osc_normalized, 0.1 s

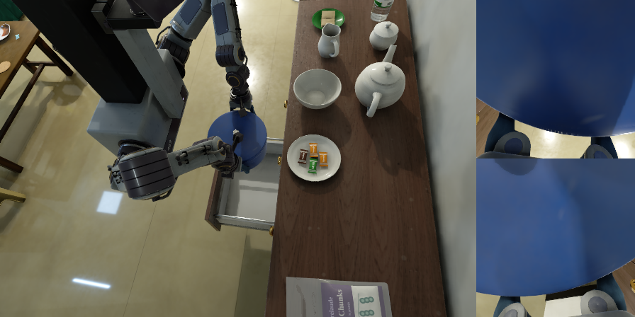R 270 -101 771, 0 22 -98, 100 0 0, 72. L 270 101 771, 0 -23 -97, -100 0 0, 72. Base. Camera 459 -446 1605, -19 41 -89, 98 15 -14

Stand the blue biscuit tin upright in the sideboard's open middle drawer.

[-0.002, -0.001, -0.096, 0.000, 0.000, 0.000, -1.00, 0.006, -0.005, -0.096, 0.000, 0.000, 0.000, -1.00, 0.000, 0.000, 0.000]
